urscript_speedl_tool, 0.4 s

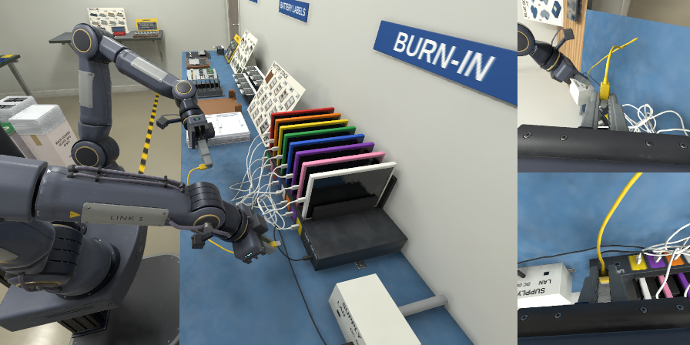R 29 491 321, 54 82 20, -26 -6 96, 13. L -135 400 521, 36 54 -76, -23 84 49, 11. Base. Camera 607, 1 64 77, 100 -1 0

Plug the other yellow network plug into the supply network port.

speedl(in_tool([-0.050, 0.001, 0.140, 0.10, 0.00, -0.02]), a=5) # right
rq_move(236) # right
speedl(in_tool([-0.026, -0.012, 0.081, 0.07, 0.13, 0.10]), a=5) # left
rq_move(237) # left
set_base([0.000, 0.000, 0.000])
